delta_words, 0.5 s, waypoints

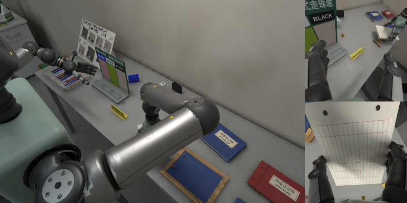R -24 817 556, 0 100 -1, -99 0 -15, 126, tips 0 -79 143, 23 77 145, 0 77 145, -23 77 145. L -368 659 869, 85 52 -10, 0 -20 -98, 126, tips 0 76 145, 23 -74 147, 0 -74 147, -23 -74 147. Base. Camera 900, -3 71 71, 100 4 0

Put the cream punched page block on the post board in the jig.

R right 51 up 3 near 42 cw 39 close 3t500524507i500487505m500487505r500487505 L right 0 tipaway 0 B500500500
